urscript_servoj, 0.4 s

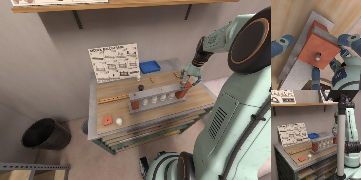R joints 32 15 98 5 61 144, 401 -250 189, 0 0 -100, -100 -2 0, 84, tips 0 -50 146, 44 25 147, -43 25 147. Torso joints 280. Base. Head -14 50. Camera 47 191 646, 62 -16 -77, -24 -97 0
servoj([0.5639, 0.2705, 1.7069, 0.0808, 1.0562, 2.5202])
rq_move(104)
set_thumb([0.000, -0.050, 0.146])
set_index([0.044, 0.025, 0.147])
set_middle([-0.043, 0.025, 0.147])
set_torso([0.280])
set_base([0.000, 0.000, 0.0000])
set_head([-0.2440, 0.8717])

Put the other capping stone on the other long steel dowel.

servoj([0.5647, 0.2367, 1.6733, 0.0774, 1.1225, 2.5256])
rq_move(106)
set_index([0.043, 0.025, 0.147])
set_base([0.000, 0.000, 0.0001])
set_head([-0.2443, 0.8733])
